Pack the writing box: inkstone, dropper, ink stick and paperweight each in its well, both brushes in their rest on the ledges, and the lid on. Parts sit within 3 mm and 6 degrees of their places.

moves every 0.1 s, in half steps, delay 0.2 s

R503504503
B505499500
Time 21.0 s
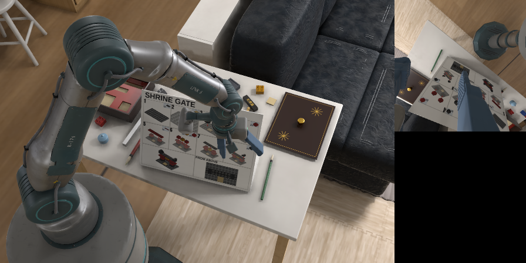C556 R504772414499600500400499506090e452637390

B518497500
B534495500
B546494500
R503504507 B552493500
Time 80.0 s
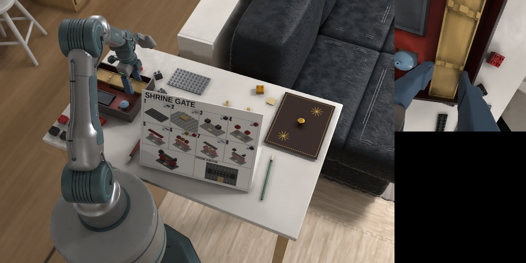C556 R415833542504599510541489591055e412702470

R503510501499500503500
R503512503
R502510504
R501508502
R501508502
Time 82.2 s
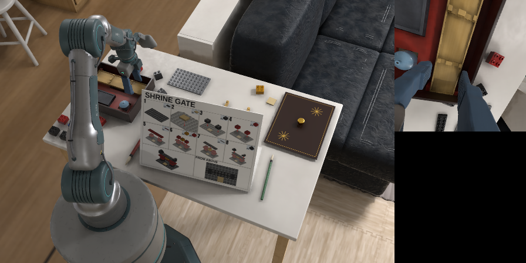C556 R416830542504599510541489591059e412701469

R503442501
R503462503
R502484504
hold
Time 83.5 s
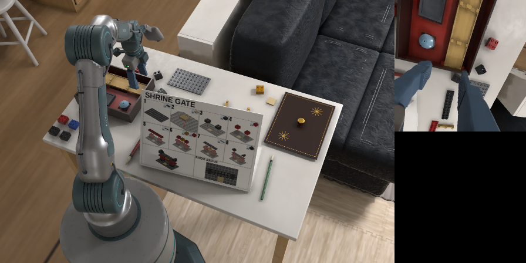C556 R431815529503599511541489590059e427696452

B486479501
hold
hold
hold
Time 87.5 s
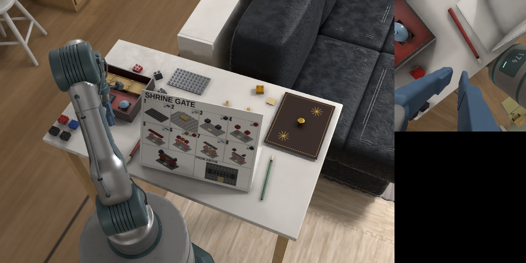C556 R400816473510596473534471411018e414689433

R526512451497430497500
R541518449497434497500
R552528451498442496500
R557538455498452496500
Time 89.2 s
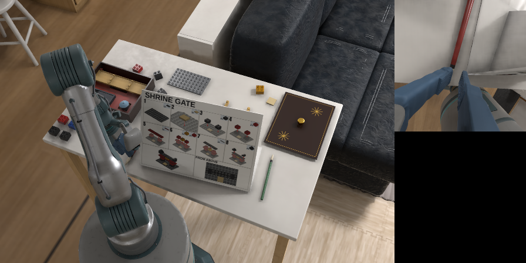C556 R417834453530594486586467461018e411689433

R501540502
R500526504
R501516502
hold
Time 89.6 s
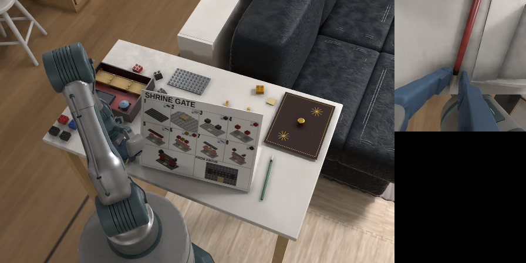C556 R417843453530594486586467461018e409694438

R503510503
hold
hold
R502510504
R500510504499500498491
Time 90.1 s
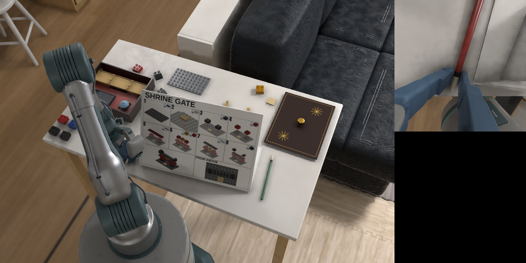C556 R417843453529595487586468461016e409694439

hold
hold
hold
hold
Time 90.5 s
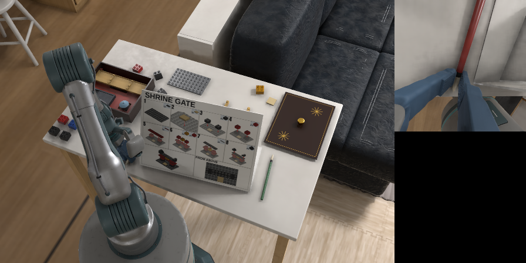C556 R417843453530594486586467461010e409695439

hold
R502500504
R502490504
R499466503
R495444504
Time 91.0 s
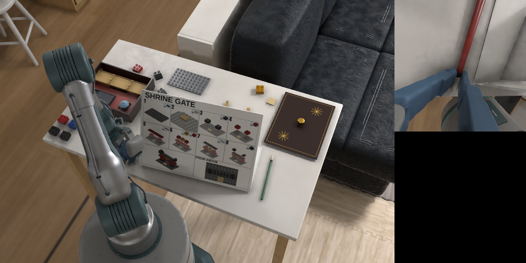C556 R417843454530594486586467461010e409694438

R480440513500506500500
R466450526500514500500
R455466542498532501500
R454478549498552501500
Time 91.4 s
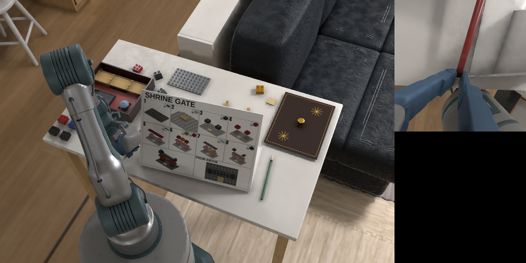C556 R414832455530594486585467458010e410688430

R458484554498566501500
R463482556500572500500
R467480554500574500500
R467480554499574503500
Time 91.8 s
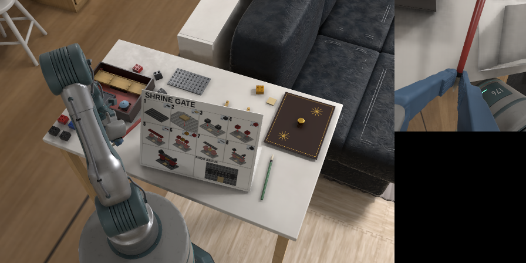C556 R405827465523594475563466430010e410691435

R466482557499574503500
R467484558501574502500
R469490559501574502500
R475494562501576502500
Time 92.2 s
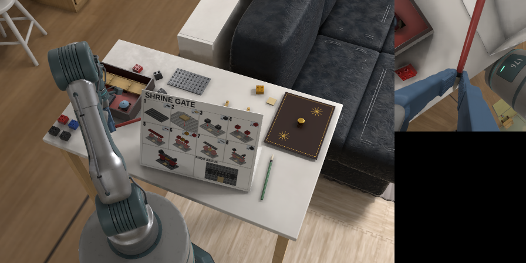C556 R397822476507594467517466407010e413695441

R478500564501576502500
R479500566501574502500
R479502566501574502500
R479502566501574502500
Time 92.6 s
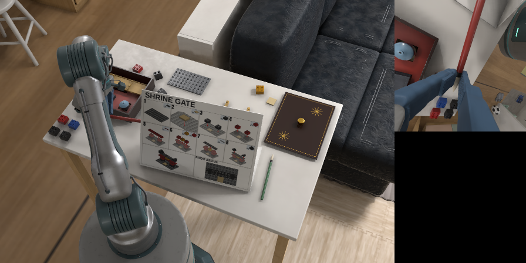C556 R392821488489594469466467412010e417699446

R479504566501574502500
R479502566501576502500
R477502567501576502500
R477502567503574501500
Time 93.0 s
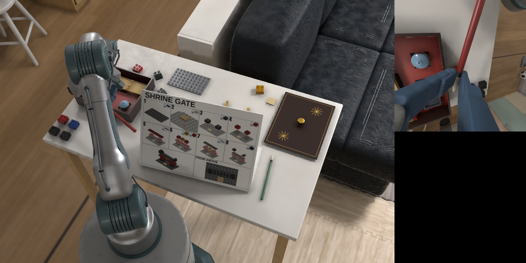C556 R387821502474594479425466443010e419702449

R477502567503574501500
R479502566503574501500
R479502566503574501500
R481502565503576501500
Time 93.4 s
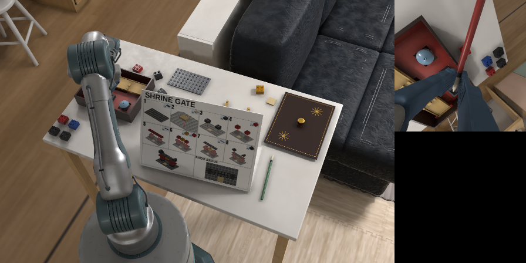C556 R383820515467594495406466490010e418703450

R493502558503576501500
R511504550503574501500
R534506537503574501500
R552508529502574499500
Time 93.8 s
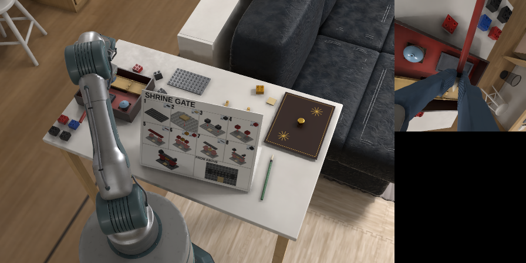C556 R380821527469594514415466540010e417703450

R563510523502574499500
R566512521502576499500
R565512519500576500500
R564510520500574500500
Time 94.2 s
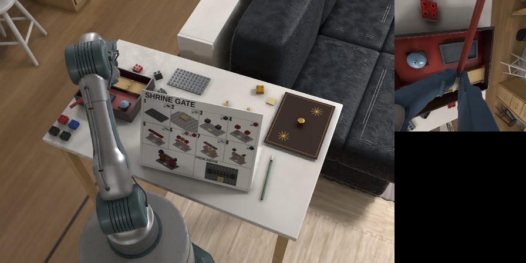C556 R391822532481594528448466578010e418701449

R565512519502574499500
R565512519501574497500
R564512520499572498500
R560510522499566498500
